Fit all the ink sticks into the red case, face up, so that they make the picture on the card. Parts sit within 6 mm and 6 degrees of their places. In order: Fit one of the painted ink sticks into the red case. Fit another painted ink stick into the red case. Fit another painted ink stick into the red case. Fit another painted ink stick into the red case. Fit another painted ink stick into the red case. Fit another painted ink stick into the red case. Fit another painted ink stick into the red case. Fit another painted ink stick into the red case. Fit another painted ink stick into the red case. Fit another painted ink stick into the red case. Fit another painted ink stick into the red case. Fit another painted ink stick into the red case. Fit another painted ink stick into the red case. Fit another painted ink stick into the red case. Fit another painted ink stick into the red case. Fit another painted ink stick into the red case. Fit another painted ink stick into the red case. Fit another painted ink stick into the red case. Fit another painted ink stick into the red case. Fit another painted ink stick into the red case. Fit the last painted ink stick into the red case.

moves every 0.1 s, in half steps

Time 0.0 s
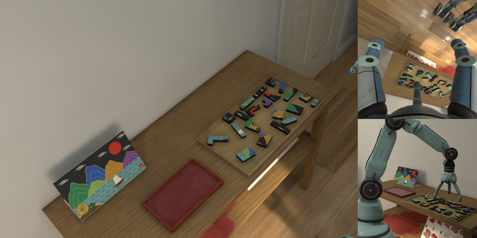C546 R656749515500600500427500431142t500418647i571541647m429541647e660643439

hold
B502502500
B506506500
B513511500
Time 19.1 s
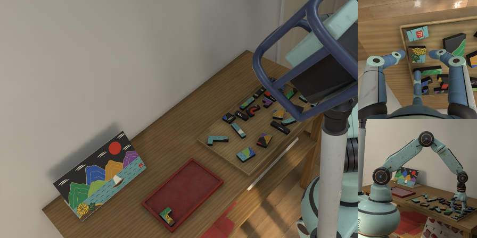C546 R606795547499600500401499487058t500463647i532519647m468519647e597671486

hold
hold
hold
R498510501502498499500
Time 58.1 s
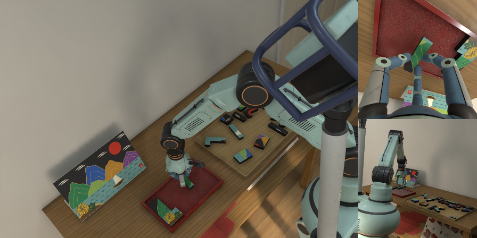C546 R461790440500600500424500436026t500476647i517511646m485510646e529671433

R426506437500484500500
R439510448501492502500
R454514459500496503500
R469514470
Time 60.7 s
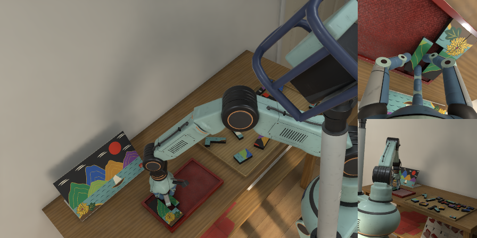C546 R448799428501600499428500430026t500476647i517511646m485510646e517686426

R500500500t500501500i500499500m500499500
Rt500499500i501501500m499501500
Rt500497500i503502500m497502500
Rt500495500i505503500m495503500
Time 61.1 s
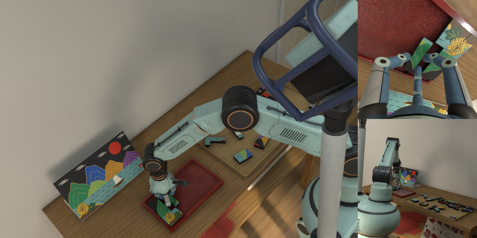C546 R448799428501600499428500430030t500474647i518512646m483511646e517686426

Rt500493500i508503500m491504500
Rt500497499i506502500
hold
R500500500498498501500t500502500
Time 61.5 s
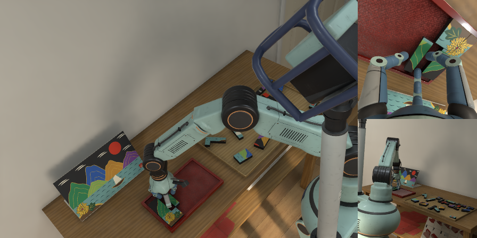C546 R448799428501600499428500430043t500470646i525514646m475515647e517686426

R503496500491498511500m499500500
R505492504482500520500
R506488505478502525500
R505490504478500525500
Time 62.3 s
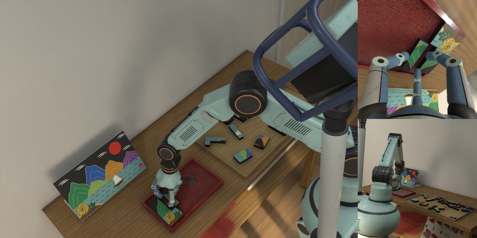C546 R449797426482597482431475432042t500471647i525514646m475515647e524677431

R486500483
R486500483
R487500485
R490500485
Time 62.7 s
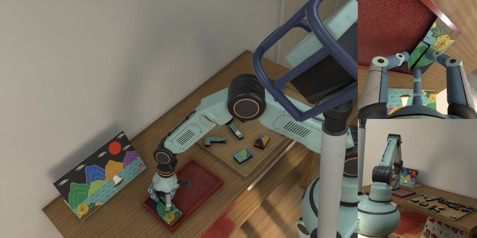C546 R446797422482597482431475432042t500471647i525514646m475515647e523678429

R492500489
R494500492
R499498498
R501494502
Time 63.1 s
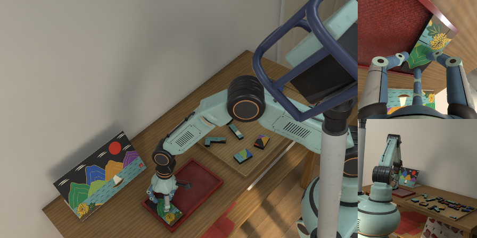C546 R445796421482597482431475432042t500471647i525514646m475515647e522679428

R503490505
R503488505
R502492503
hold
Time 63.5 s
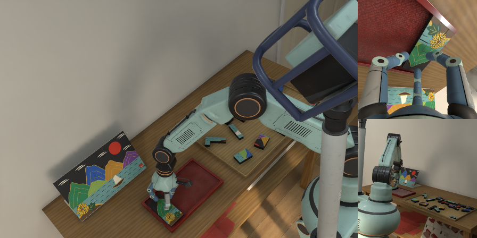C546 R446794422482597482431475432042t500471647i525514646m475515647e523677429

hold
R503488505t500498500i502501501m498501500
R510480515
R527482539i502501500
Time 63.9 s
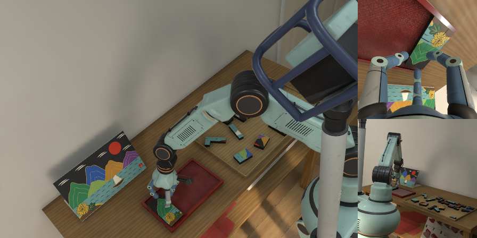C546 R447792424482597482431475432046t500469647i526515647m473515647e525676429

R547488564502498499500
R564494585503494498500
R576498595505490497500
R579500603507488495500
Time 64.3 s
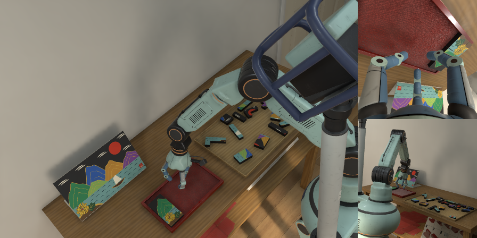C546 R462790444484597484434477428047t500469647i527516646m473516647e532670437

R578500604507488495500
R576498605508486497500
R575498604509486496500
R577498603508486494500
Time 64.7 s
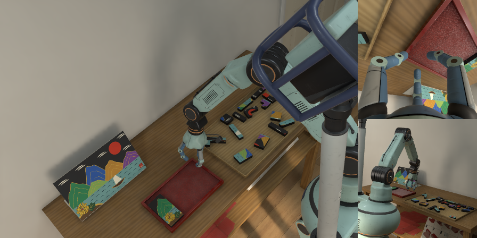C546 R476790464486598487441482422047t500469647i527516646m473516647e540666447

R578498604508488494500
R576498605507488495500
R577500607507486495500
R576504605508486494500
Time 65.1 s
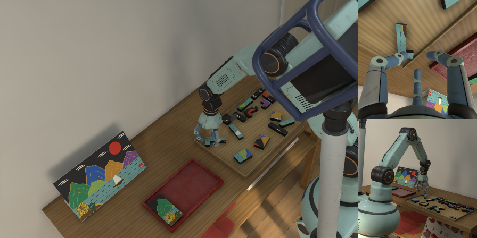C546 R495790490491599491449488415047t500469647i527516646m473516647e547665456

R577504603508488494500
R578500601507488493500
R579498603507486493500
R579500603507486495500
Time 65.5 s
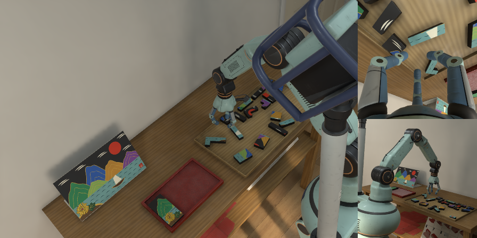C546 R512790513495600495458493409047t500469647i527516646m473516647e554667466

R577502603507486495500
R577502603507488495500
R573504598507488495500
R563506587505492494500
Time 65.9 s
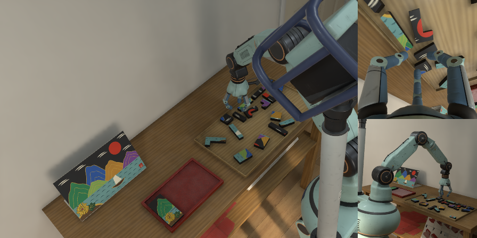C546 R529791535498600498466498406047t500469647i527516646m473516647e561671475

R553508573504494495500
R541514555
R529520541
R517522525
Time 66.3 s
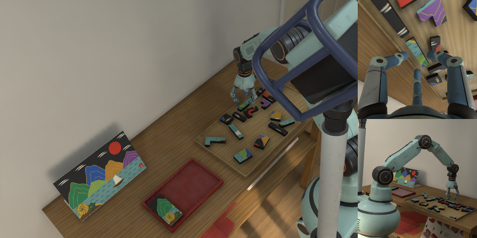C546 R537794546500600499468499405047t500469647i527516646m473516647e564678483

R508518511
R503510505
hold
hold
hold
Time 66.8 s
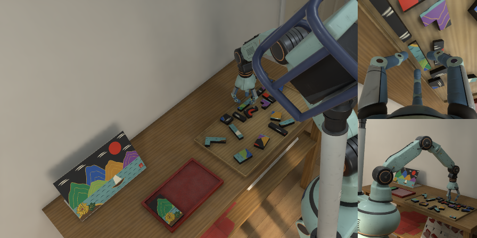C546 R538796547500600499468499405047t500469647i527516646m473516647e564679484

R500510500
R499520498
R499522498
R500518500
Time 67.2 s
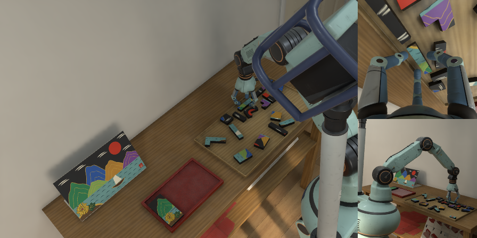C546 R538799547500600499468499405047t500469647i527516646m473516647e564681485

R498512501
R498508501
hold
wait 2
Rt500506500i496498501m504497500
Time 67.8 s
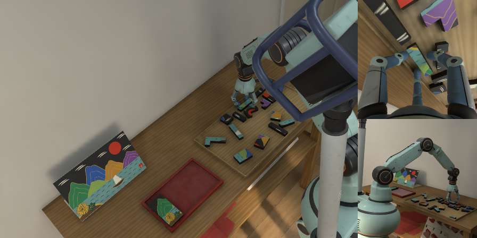C546 R537801547500600499468500405046t500469647i527515646m473516647e563682486

hold
Rt500506500i496498500m504497500
Rt500506500i495497500m505498500
Rt500506500i495497500m504498500
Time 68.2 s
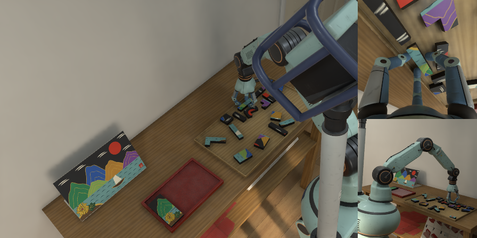C546 R537801547500600499468500405037t500475647i523513647m477513647e563682486

Rt500506500i495497500m505498500
Rt500501500i499500500m504497500
Rt500500499m505497500
Rm505497500
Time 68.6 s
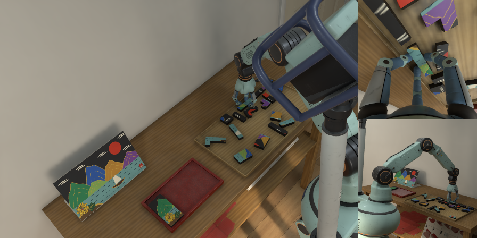C546 R537801547500600499468500405029t500479647i521513647m481510647e563682486

Rm505497499
Rm506497499
Rm506497499
hold
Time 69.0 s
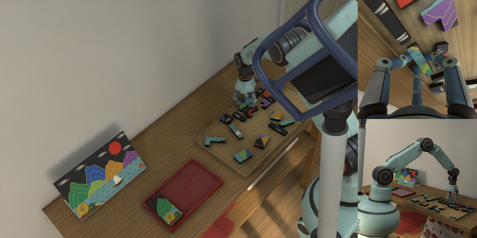C546 R537801547500600499468500405027t500479646i522513648m485507647e563682486

Rm506498499
Rm507498499
Rm507498499
Rm507498499
Rm508497499
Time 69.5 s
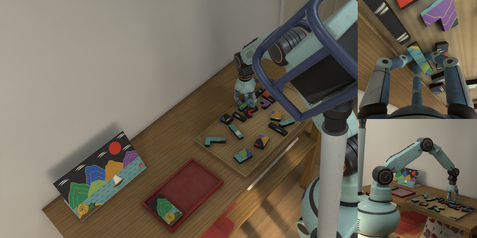C546 R537801547500600499468500405025t500479646i523513648m488505648e563682486

hold
Rt500501499i495498498m505499497
Rt500502499i493497497m506499496
Rm506499496
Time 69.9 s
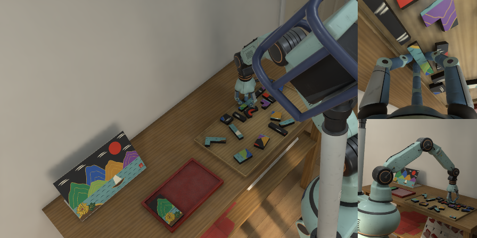C546 R537801547500600499468499405023t500480646i524512647m490504648e563682486

Ri494498498
hold
hold
hold
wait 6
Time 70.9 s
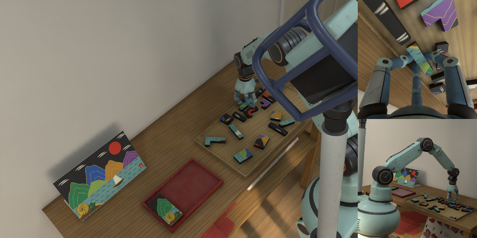C546 R537801547500600499468500405022t500481645i523512647m490503647e563682486

R502488499
R500472497
R492452486500502500500
R479442466500506500500
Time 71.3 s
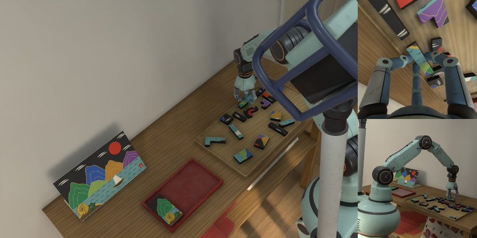C546 R536794545500600500467500406022t500481645i523512647m490503647e564678483

R458458437500518500500
R440480410500530500500
R434496395500536500500
R434500388500542500500
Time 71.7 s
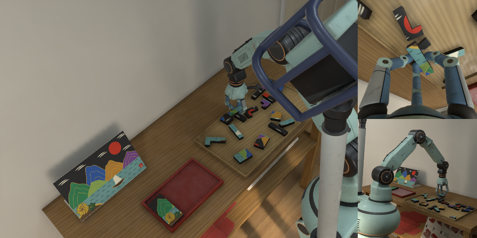C546 R526790528500600501450500414022t500481645i523512647m490503647e559669472

R434498388498544501500
R432496389497544500500
R436498391497544500500
R439500391498546501500
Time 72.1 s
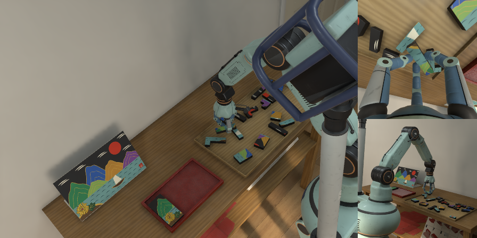C546 R511789503500600500424500435022t500481645i523512647m490503647e553663460

R438500394498544501500
R438502394498544501500
R437498393498544501500
R438494390498544501500
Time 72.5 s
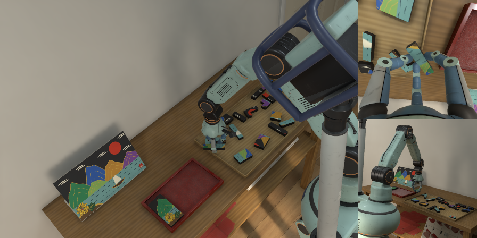C546 R496789476500600501405500468022t500481645i523512647m490503647e547661450

R435496389498546501500
R433500390498546501500
R431502394498544501500
R435502399498544501500
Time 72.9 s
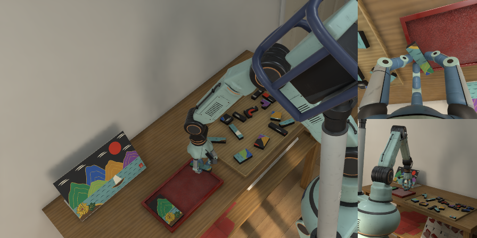C546 R484789456500600501400500497022t500481645i523512647m490503647e540662439

R436502401498542501500
R438502404498538501500
R447504413498530501500
R455506429498520501500
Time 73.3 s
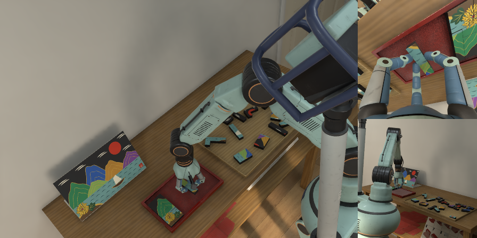C546 R470790433500600501404500527022t500481645i523512647m490503647e533666429

R467512445498510501500
R476518458
R484518474
R491514487
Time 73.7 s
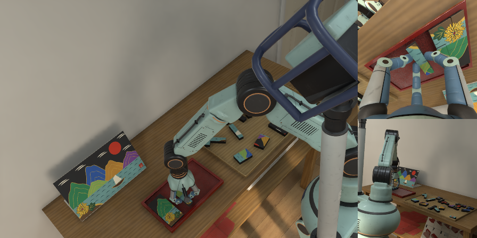C546 R465793425500600501404500529022t500481645i523512647m490503647e528670425

R495506496
hold
hold
R500504500498502504500
R499508498497504507500
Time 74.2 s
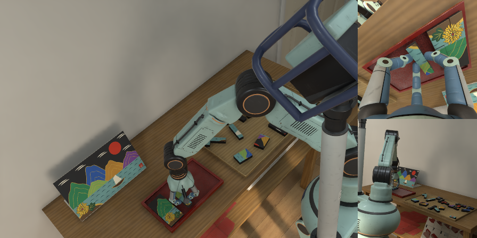C546 R465794424499600500404499529022t500481645i523512647m490503647e528671425

R500512500
R502514499
R500514500
R500514500
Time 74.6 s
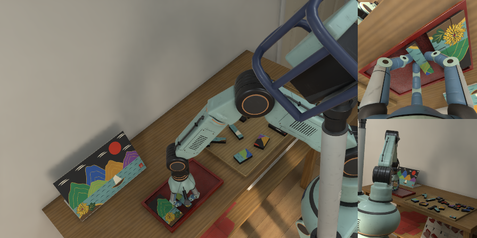C546 R464797424497600499405497531022t500481645i523512647m490503647e527672425

R500512500
R500512500
R502506499
R503502498
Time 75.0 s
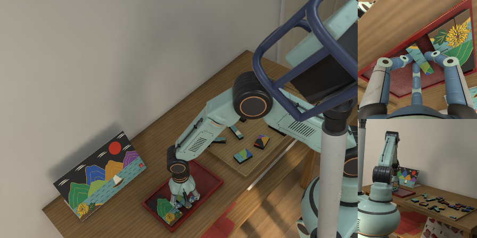C546 R465799424497600499405497531022t500481645i523512647m490503647e526673425

hold
R500500497
hold
hold
R502500499
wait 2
Rm506500498
